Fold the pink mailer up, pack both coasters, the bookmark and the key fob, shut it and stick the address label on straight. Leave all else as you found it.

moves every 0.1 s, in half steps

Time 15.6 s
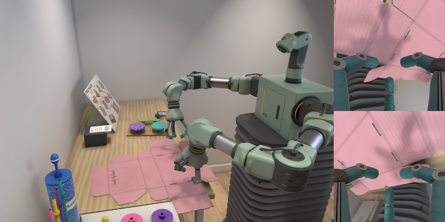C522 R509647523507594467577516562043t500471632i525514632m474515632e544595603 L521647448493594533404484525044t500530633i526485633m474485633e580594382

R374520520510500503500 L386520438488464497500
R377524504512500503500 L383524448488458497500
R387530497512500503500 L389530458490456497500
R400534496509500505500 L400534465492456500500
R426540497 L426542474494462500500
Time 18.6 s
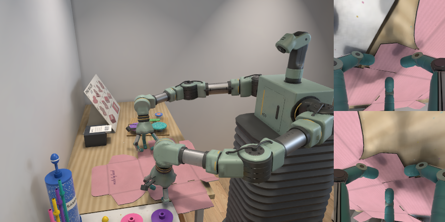C522 R474663521508595469572516567048t500471632i532519635m474515632e533600572 L494663445492594532404484524048t500530633i532481635m474485633e565601400

R509458488486498498500i491495498 L500456515514500504500i491506498
R511454480486498496500i490494497 L499452520512500503500i490506497
R512454470488500497500i488493496 L496452530512502503500i488507495
R515456459490500497500i487492495 L493454540510502503500i486508495
R518462447i486491495 L492462552i485509494
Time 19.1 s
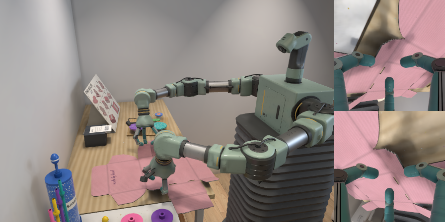C522 R475653518508592463573520566046t500471632i529517632m474515632e533596574 L493653448490592538405480523046t500530633i529483632m474485633e565598399

R521474435495498497500i486491496 L490472561i486509496
R520492433 L489492565
R517504436i498499503 L487502563
R518512441i503502506 L488512561i503497505
R517516443i507504507 L490516560i508495507
